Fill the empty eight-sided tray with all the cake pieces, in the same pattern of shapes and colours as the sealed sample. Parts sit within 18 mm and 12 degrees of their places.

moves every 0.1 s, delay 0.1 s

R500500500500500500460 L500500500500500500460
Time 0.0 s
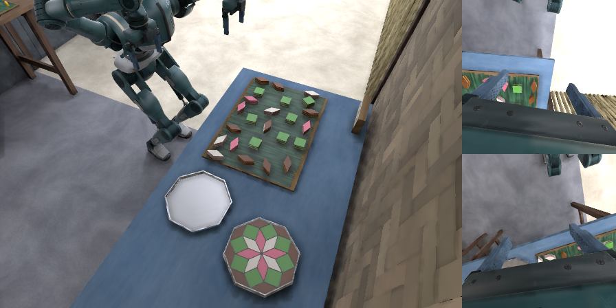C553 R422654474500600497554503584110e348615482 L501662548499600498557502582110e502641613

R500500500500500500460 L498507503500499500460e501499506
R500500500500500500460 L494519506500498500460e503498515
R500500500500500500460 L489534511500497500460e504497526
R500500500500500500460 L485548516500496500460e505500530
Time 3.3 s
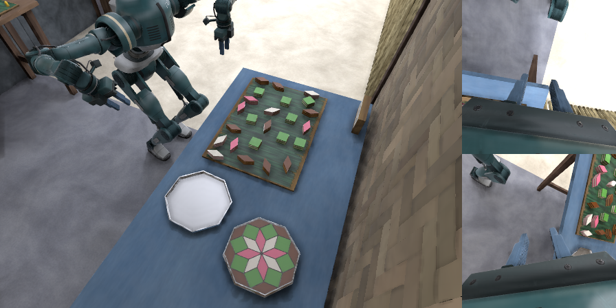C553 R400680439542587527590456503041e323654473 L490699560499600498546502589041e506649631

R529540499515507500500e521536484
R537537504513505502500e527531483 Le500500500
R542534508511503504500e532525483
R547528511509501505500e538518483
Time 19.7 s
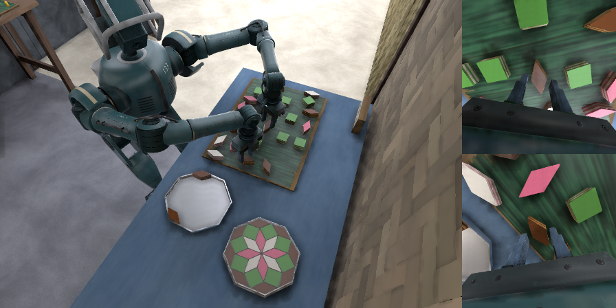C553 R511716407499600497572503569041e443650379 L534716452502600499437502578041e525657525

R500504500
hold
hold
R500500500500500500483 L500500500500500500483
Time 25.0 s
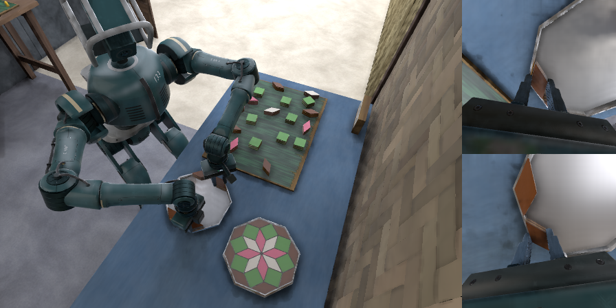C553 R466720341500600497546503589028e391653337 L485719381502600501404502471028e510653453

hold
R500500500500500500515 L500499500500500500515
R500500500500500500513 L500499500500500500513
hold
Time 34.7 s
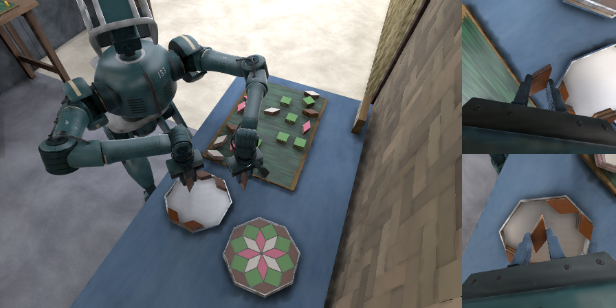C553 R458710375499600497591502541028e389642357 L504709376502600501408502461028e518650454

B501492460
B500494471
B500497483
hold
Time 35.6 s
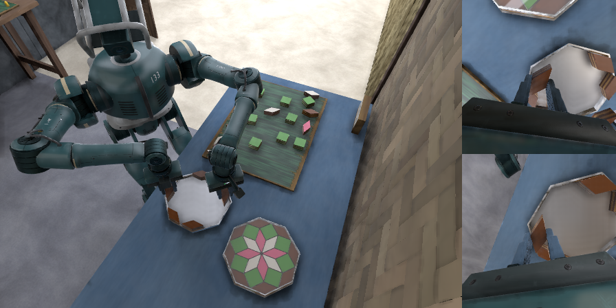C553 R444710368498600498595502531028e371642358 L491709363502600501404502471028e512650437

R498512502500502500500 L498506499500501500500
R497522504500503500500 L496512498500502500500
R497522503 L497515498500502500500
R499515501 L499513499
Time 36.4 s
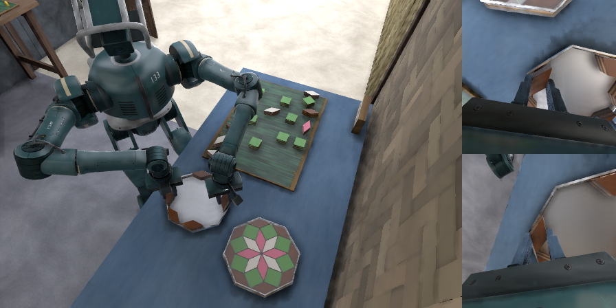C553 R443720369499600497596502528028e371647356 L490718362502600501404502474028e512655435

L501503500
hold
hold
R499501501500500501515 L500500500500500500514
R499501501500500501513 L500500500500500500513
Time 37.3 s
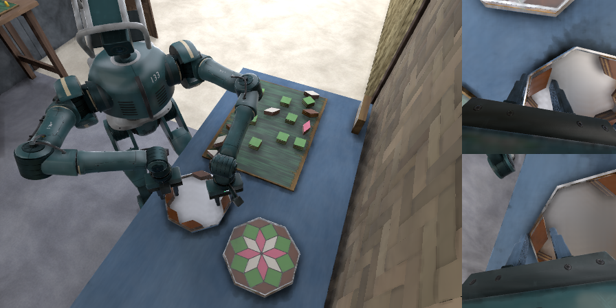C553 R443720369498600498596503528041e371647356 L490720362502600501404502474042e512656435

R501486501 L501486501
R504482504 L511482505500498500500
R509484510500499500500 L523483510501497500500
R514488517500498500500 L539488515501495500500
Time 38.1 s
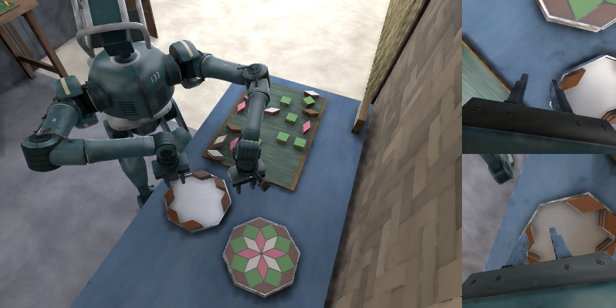C553 R450712378498600498595503531041e379642360 L511711371502600501406502465041e520653446

R520500526500498500500 L559500523500494500500
R520500526500498500500 L557501522500494499500
R519500524500498499500 L554501521500494499500
R515500519 L544501517500495500500e504499509
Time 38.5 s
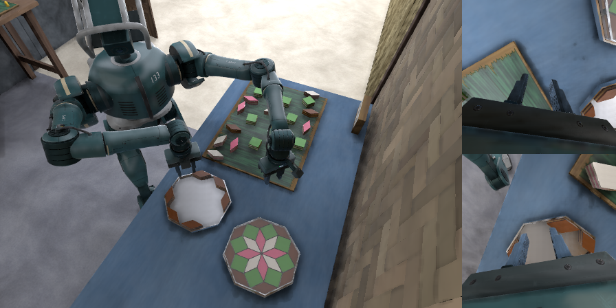C553 R458712389497600498594503534041e390642364 L536711380502600501410502457041e526655456

R511500513500499500500 L532500512500495500500e502499504
R506500507500499500500 L516499506
hold
hold
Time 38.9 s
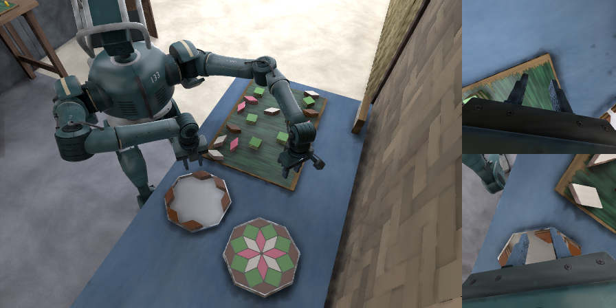C553 R463712395498600498593503535041e396642367 L550711386502600501413502451041e528655459

hold
B500501501
B498504507
B496511519
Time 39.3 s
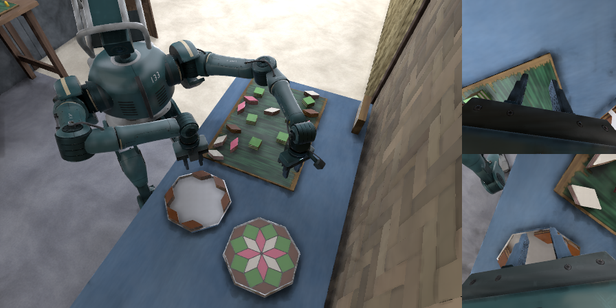C553 R463712396498600498593503536041e396642367 L550711386502600501413502451041e528655459

L501500501 B493518533
B490525545
B487530554
B486533559
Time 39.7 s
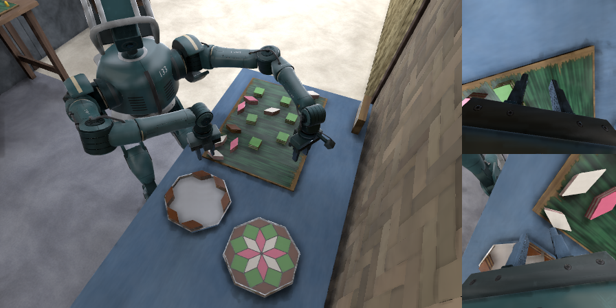C553 R476712409498600498589503545041e409642372 L563711409502600501418503442041e533655475

B486533560
B486531558
B487528552
B490523543
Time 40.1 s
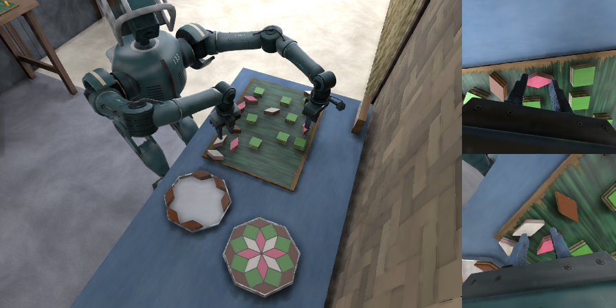C553 R493712435499600497580503560041e434642387 L580711450502600501429502429041e538655510

B493517531
L500500499501500500500 B497509517
hold
hold
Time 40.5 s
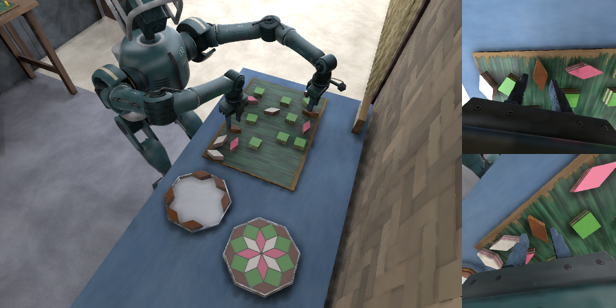C553 R500712448499600497575503566041e447642398 L585711470501600502435502424041e538655530

hold
hold
hold
hold
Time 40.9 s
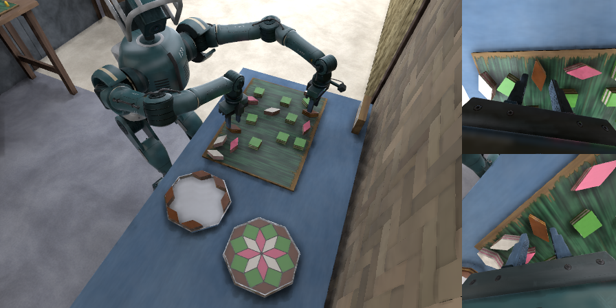C553 R500712448499600497575503566041e446642397 L584711469501600502435503424041e538655529

R500506500 L499506501500501500500
R501512501500499500500 L499513502
R501516501 L500517502500501500500
R501515500 L500516500
R500510500 L500510500
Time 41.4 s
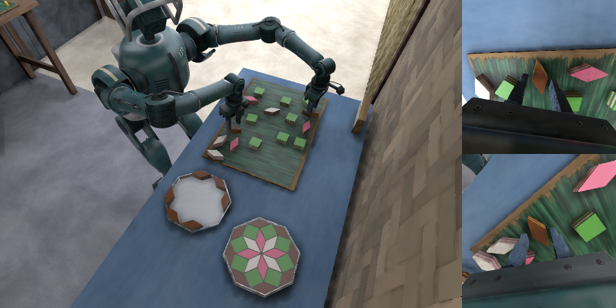C553 R500716448499600497575503567041e447644397 L584716470501600502434503425041e539657530

hold
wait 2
R500500500
hold
R500500500500500500483 L500500500500500500483
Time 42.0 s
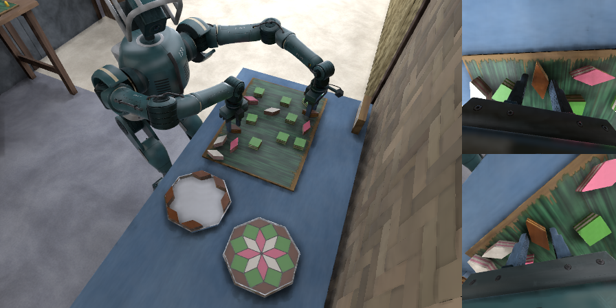C553 R500719448499600497575503567041e448645397 L584718470502600502434503425041e539658530

hold
hold
hold
hold
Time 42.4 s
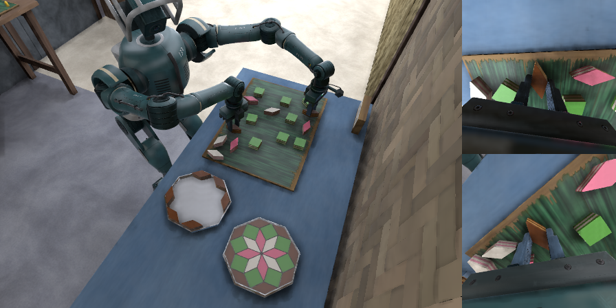C553 R500719448499600497575503567028e448645397 L584718470502600502434503425028e539658530

L499500499500500500494
R500497500500500500494 L499497500
R500491500 L500491500
R500484500 L500484500
R500481500 L500481500
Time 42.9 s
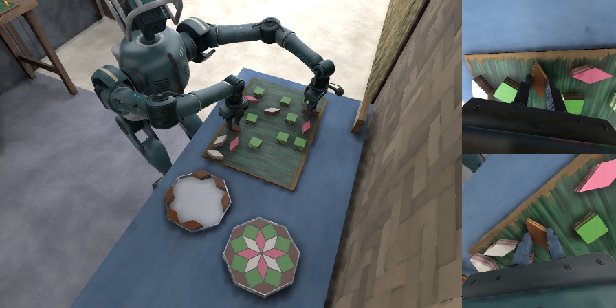C553 R500716448499600497575503567028e448645397 L584716470502600502434503425028e539657530

R500483500500506500500 L496483496500494500500
R501487500500516500500 L490487489500484500500
R503493500500526500500 L481493479500473500500
R504497500500532500500e500491506 L474497471500466500500
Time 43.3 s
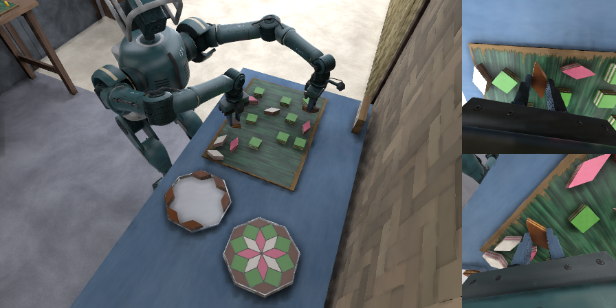C553 R500710448499600497584503555028e446641398 L582709466501600502446503416028e538654530

R504500501500535500500e500491506 L468499465500462500500
R504500501500537500500e501492506 L465500463500461500500
R505500501500537499500e501492506 L465500462500461500500
R505500501500537499500e501492507 L465500462500461501500
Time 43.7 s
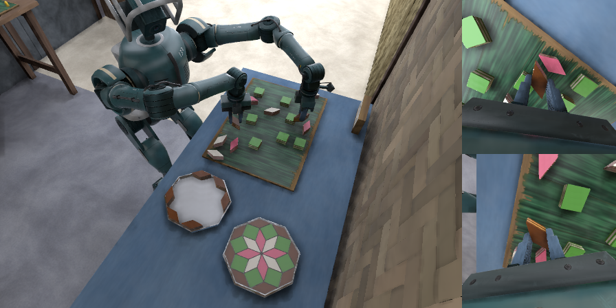C553 R502710448497600498600503506028e447638400 L569709452500600503498503400028e537652523

R504500500500537500500e501493507 L465500463500461501500
R504499501501537500500e501493507 L466499464500460500500
R504500500500534500500e501493507 L470499469500463500500
R503500500500530500500 L477499476499468500500
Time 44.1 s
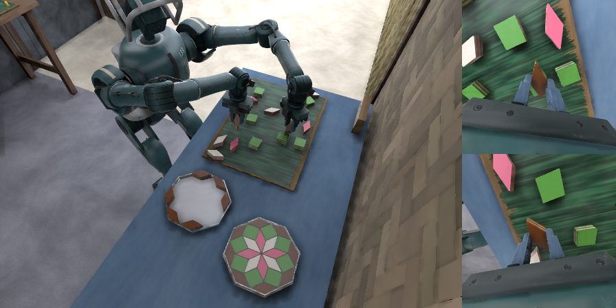C553 R503710449497600500589503454028e447635403 L556709437498600503552503414028e534650511

R502500501500521500500 L486500485499477500500
R501500501500510500500 L493500493500489500500
hold
hold
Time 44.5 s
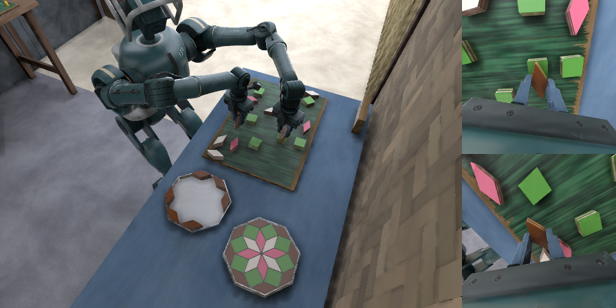C553 R504710449497600501575503434028e448633405 L551709432498600502572503431028e532649505

L501500501500500500500
R500499500500500500500
L500500500
R500499499
hold
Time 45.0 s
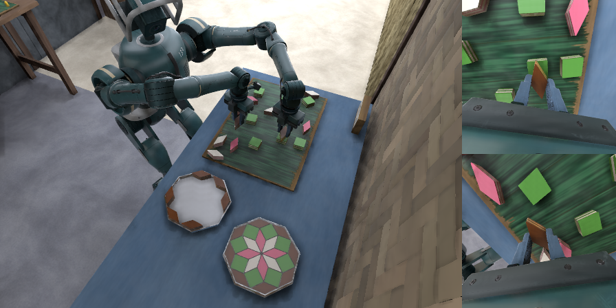C553 R504709449497600501575503434028e448633405 L551709432498600502572503431028e532649505

hold
hold
B501498496
B502495487
B504490473
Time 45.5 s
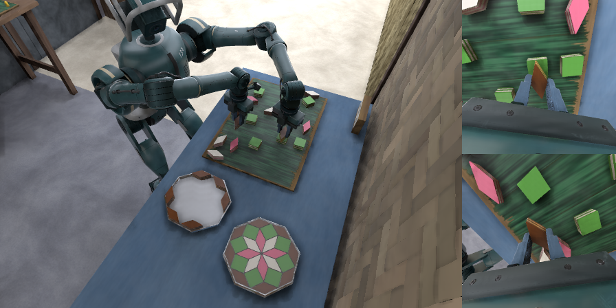C553 R504709448497600501574502433028e447633405 L551709431498600502572502430028e532649505

B506485458
B507480445
B508476435
B509473429
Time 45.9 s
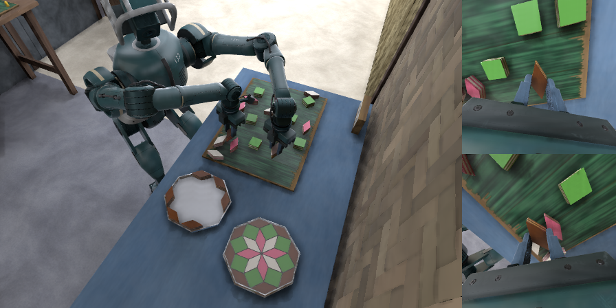C553 R494709430497600501565503424028e435633396 L538709407498600502562503422028e530649486

B510472425
B510472424
B509473427
B508475433
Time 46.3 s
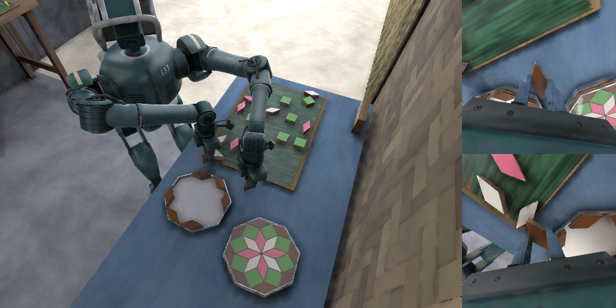C553 R473709403498600502547503412028e408633383 L511709371499600503544503410028e520649451

B508478442
B507483453
B505488466
B502493480
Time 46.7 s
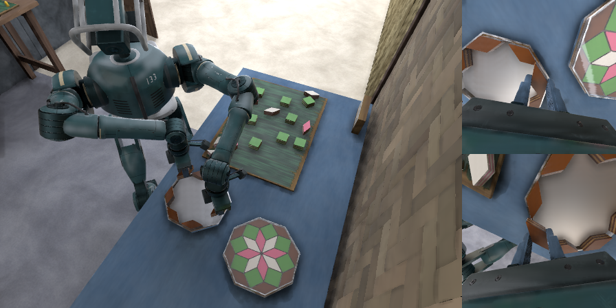C553 R454709387498600502532503405028e385633377 L487709349499600503529503404028e507649424

R500499501
hold
hold
hold
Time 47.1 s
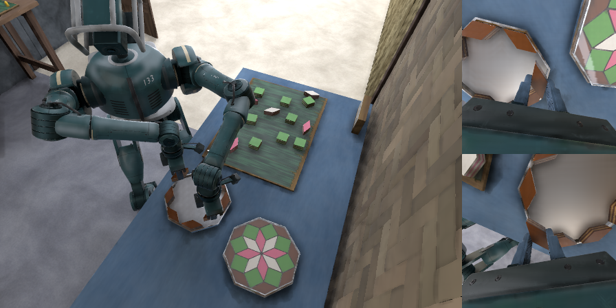C553 R451709385498600502530503405028e380633376 L483709347499600502527503404028e504649419

hold
R500507498 L500507499500499500500
R499514497500499500500 L500513498500498500500
R499516497 L500516498
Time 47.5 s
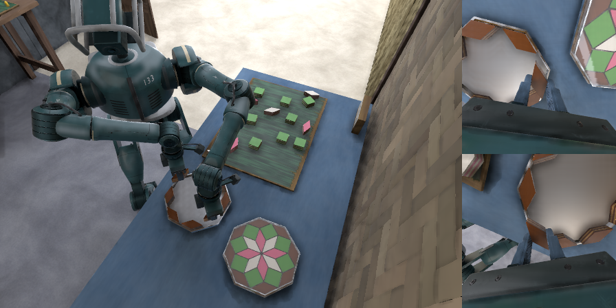C553 R451711385498600502530502405028e380633376 L483711346499600503528503404028e504649419

R499514499 L500513498
R499514501 L501514499
R498515502 L502515498
R498512502 L502512498
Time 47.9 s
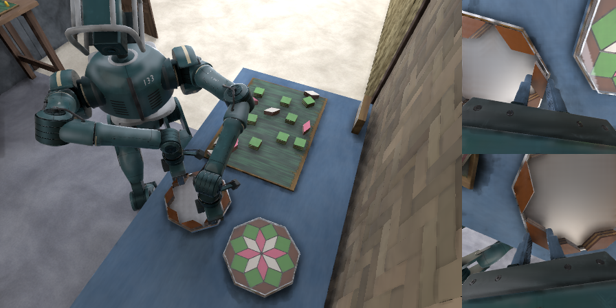C553 R451717384498600502531502405028e381636375 L483717346499600503528503404028e504652418

R498507501 L501507499
hold
hold
hold
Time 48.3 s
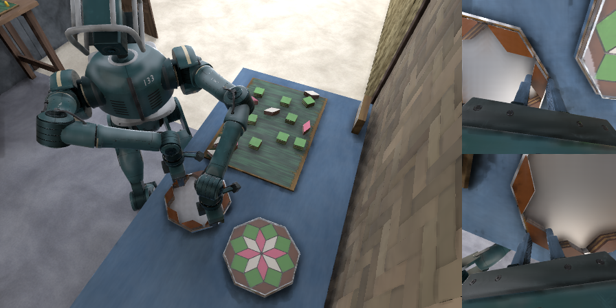C553 R450720385498600502531502405028e381638375 L484720345499600503528503404028e504654418

R499500501500500501526 L500500499499499500526
hold
hold
hold
hold
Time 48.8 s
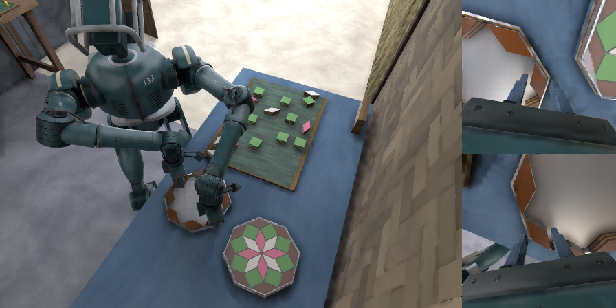C553 R450720385497600502531502405049e381638375 L484720345499600502529502404046e504654418

hold
R500496500 L500496500
R500490500 L500489500
R500485498500498500500 L507484502500504500500
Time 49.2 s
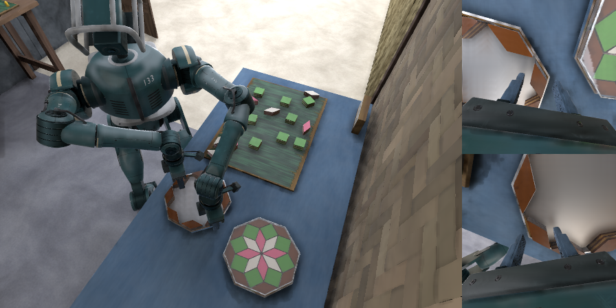C553 R450719385497600502531502405054e381637375 L484719345499600502529502404054e504654418

R500483496500495500500 L518483505500509500500
R501486493501492500500 L533487509500515500500
R501491490501489500500 L548490514500519500500
R501496487500488500500 L557495517500521500500
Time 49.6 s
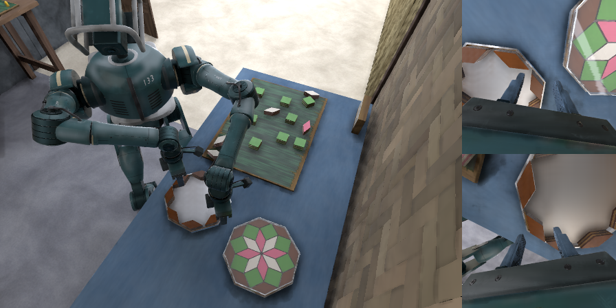C553 R450713383498600502539503408054e380636375 L493712348499600502513502401054e508651421

R501499486500488500500 L561498517500522500500
R501500488500488500500 L554500515500521499500
R501500491500490500500 L542500511500518499500
R501500495500493500500 L526500506500513499500
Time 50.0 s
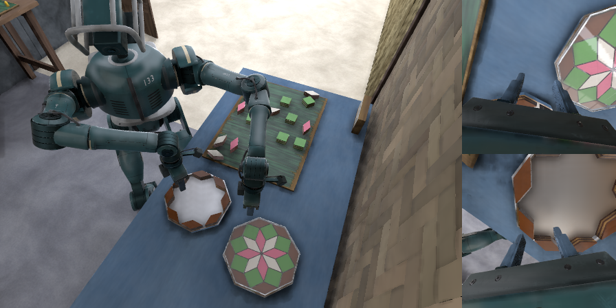C553 R451712377497600502555503416054e379638373 L516711354500600502483502401054e517653431

L512500503
hold
L499500500500500500500
R500500500
hold
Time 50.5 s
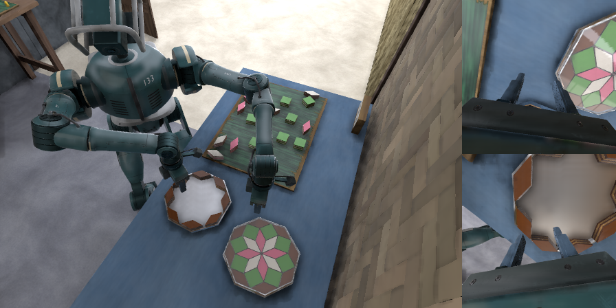C553 R451712376497600502558503419054e379639373 L520711355501600502475502403054e519654433

hold
R501501500
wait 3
B500501501
B499503507
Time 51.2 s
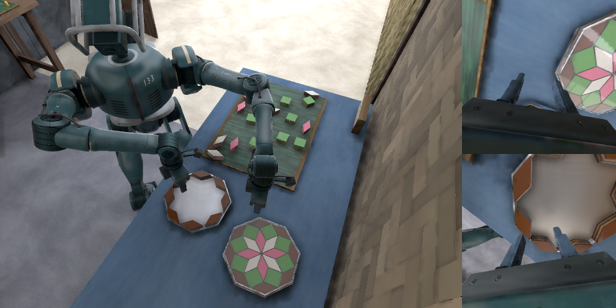C553 R451712376497600502558503419054e379639373 L520711355501600502475502403054e519654433

B497507518
B495513532
B493518544
B491522555
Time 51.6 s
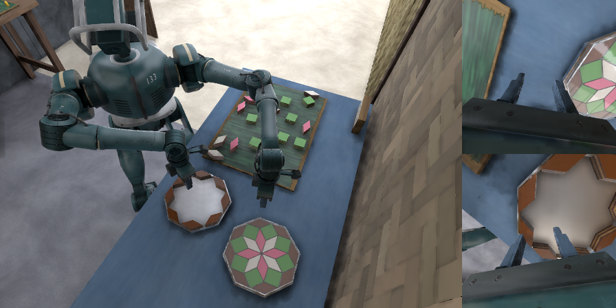C553 R458712381497600502562503421054e386639374 L528711363501600502480502402054e523654440

B489526564
B487529572
B486531576
B486531579
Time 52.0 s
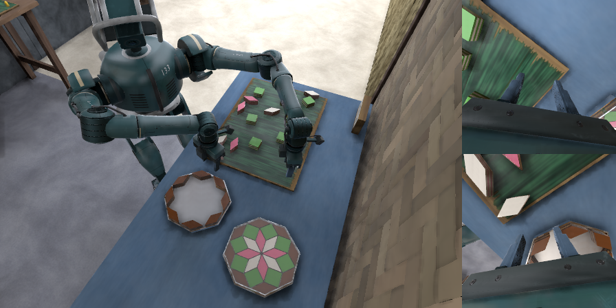C553 R481712401497600501575503434054e412639381 L553711396500600502498502400054e535654471

L500499500 B487531578
B487530576
B488528571
B489525564
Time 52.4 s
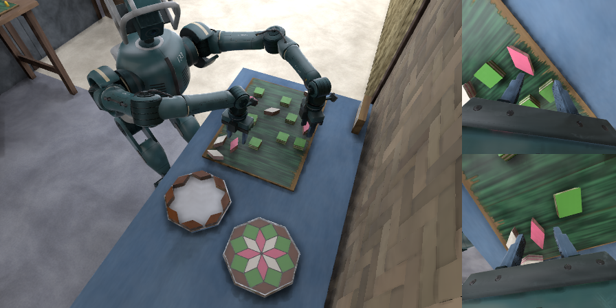C553 R505712431496600500588503453054e442639396 L576711443500600502520502402054e541654512

B491522555
B492518544
B495513532
B497507519
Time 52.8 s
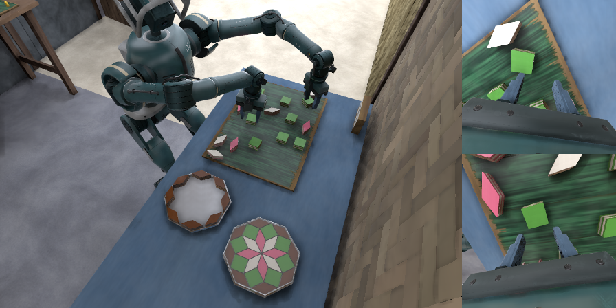C553 R517712457496600500595503468054e461639411 L586711480499600501536502407054e540654542

hold
hold
hold
hold
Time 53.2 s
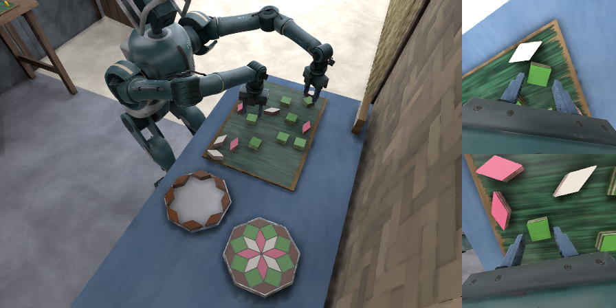C553 R519712461497600500596503471054e464639415 L587711487499600502539502408054e539654547

hold
R500506500 L500506501
R500512501500499500500 L500513502
R500514501 L500516502
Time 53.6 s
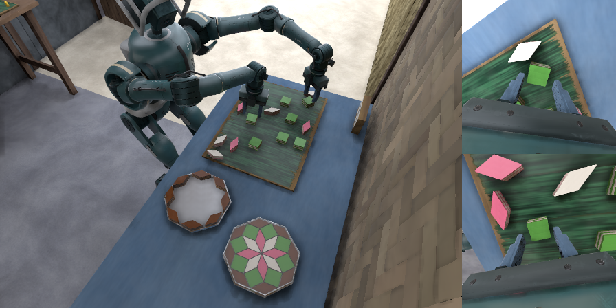C553 R519713461497600500596503471054e464639414 L587712487500600502539502408054e539654547

R499512501 L500513501
R499508500 L500507500
R500503500
hold
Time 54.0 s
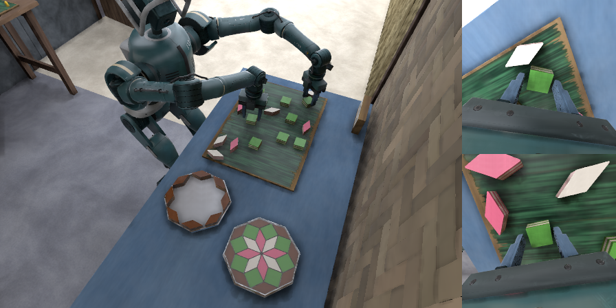C553 R519718462497600500596503472054e465642414 L587717488499600502539502408054e539656548

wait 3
R500500499 L500500499
hold
R500500499
hold
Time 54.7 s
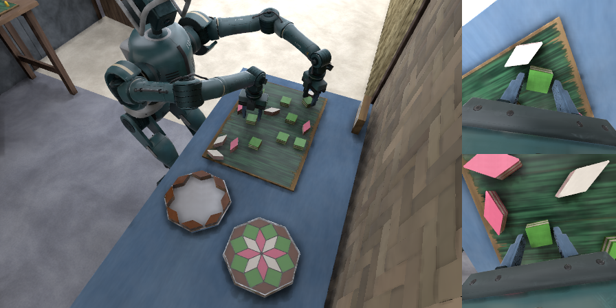C553 R519718462497600500596503472054e465642414 L587717487499600502539502408054e539656548

hold
R500500500500500500483 L500500500500500501483
hold
L500500500500500500500
hold
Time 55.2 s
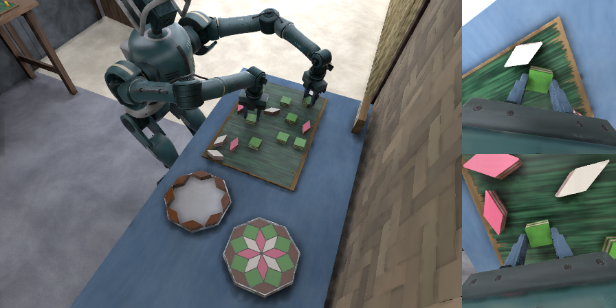C553 R519718461497600500596503472042e465642414 L587717487499600502539502408041e539656547

hold
L500500500500500500494
R500496500500500500494 L500496500
R500490500 L500490500
R500484500 L500484500
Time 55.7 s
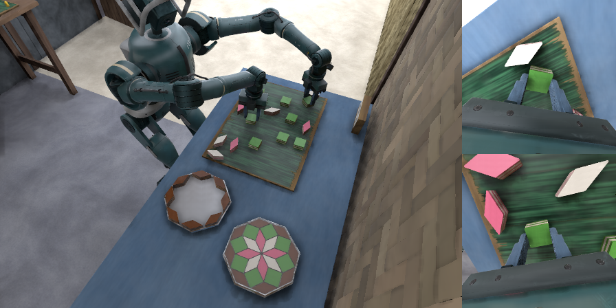C553 R519717461497600500596503472041e465642414 L587716487499600502539502408041e539656548

R500481500 L500481500
R499483495500504500500 L495483498500502500500
R498488488500511500500 L485487494501505500500
R497493479500518500500 L472492489501508500500
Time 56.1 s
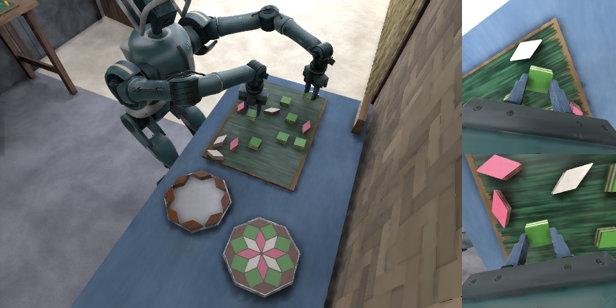C553 R519710460497600500595503468041e464639414 L585709487499600502537502407041e539653548

R496497470499523500500 L460497484500510501500
R496499464499525500500 L451500480500511501500
R496500462500525500500 L447500478500512500500
R496500462500525500500e483494484 L446499477500512500500
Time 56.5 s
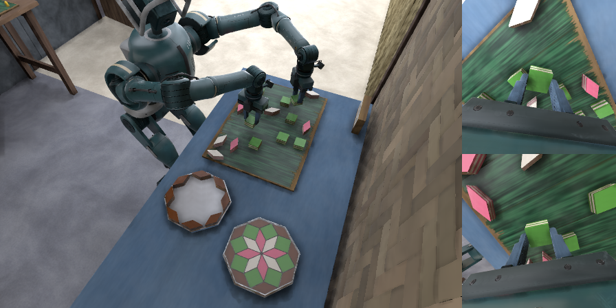C553 R517709447497600500579502439041e458636408 L568708479499600503523503403041e538651550

R495499463500526500500 L446499476500512501500
R495499465500526500500 L446500474500512501500e498493483
R495500466500525500500 L446500473500512501500e497491478
R496500468499525500500 L446500471500512501500
